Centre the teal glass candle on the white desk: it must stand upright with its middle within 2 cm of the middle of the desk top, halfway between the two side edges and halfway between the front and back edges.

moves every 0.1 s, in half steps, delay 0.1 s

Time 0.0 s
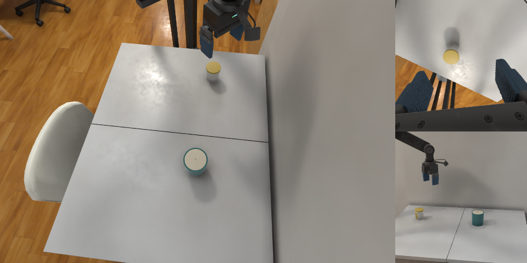C567 R518595355500600500421500438094

hold
R497506490497502498500
R494514474493508495500
R488522455489514492500
R483530437482518487500
R480534425479520485500
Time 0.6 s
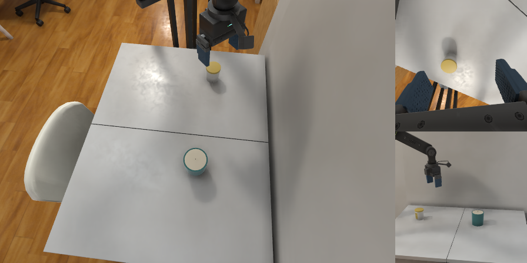C567 R516598348504600493417500444094

R477536418476522486500
R474536416475524487500
R473536413475524487500
R475536414472522488500
R473538413471522489500
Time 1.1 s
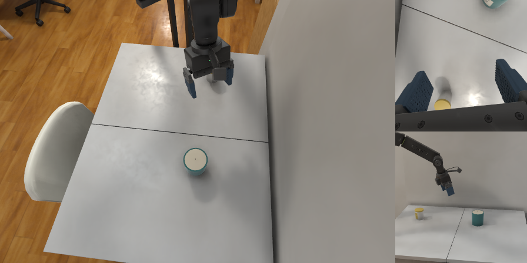C567 R509608326512595470407500462094

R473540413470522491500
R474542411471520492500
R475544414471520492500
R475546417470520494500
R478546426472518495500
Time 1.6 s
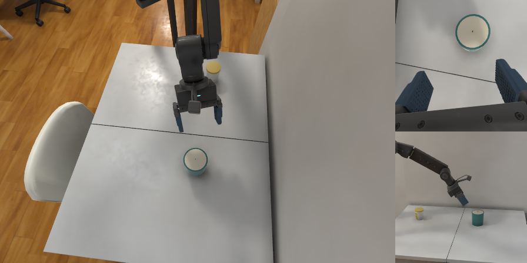C567 R502619303511583445402500481094

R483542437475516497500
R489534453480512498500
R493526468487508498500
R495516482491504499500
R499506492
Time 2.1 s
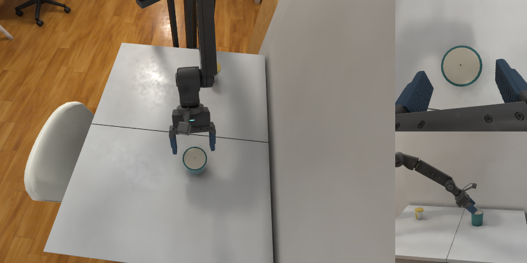C567 R499629290506572430400500492094

hold
hold
R498500503
R490500518500502500500
R481500533
